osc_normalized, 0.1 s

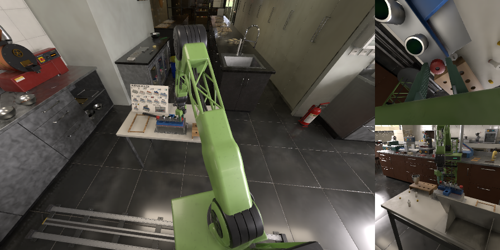R 843 73 148, 0 0 -100, 78 -63 0, 37. Base. Camera 19 179 938, 68 -13 -72, -19 -98 0

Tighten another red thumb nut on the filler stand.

[0.000, 0.000, 0.000, 0.001, 0.000, 0.248, 0.29, 0.000, 0.000, 0.000]
